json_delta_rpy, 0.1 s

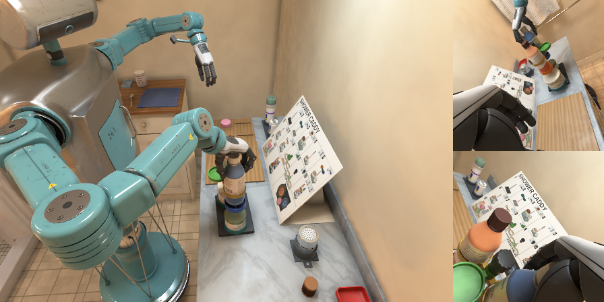R 481 -170 272, 1 -1 -100, 90 43 1, 49, tips 15 13 124, 21 78 126, 4 78 125. L 402 299 321, 0 0 -100, -50 87 1, 37, tips 15 -21 125, 21 -73 126, 4 -73 126. Base. Camera 448 -691 787, 2 76 -65, 100 -5 -3

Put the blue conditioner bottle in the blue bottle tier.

{"right": {"position": {"x": 0.0, "y": 0.0, "z": -2.4}, "grip": 0.36}}
